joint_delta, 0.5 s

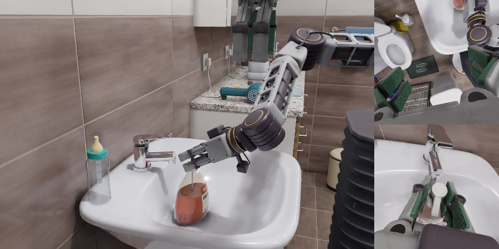R joints 96 -18 -115 71 -131 88 -64, 623 192 882, 81 -26 -52, -30 -95 0, 29. L joints -2 120 25 105 126 -100 26, 443 409 1180, 1 0 -100, 0 -100 0, 112. Torso joints 255. Camera 365 999 1246, 30 -90 -30, -95 -32 0

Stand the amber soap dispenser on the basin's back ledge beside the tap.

R577586561644529555492489 L564360419652271697583500
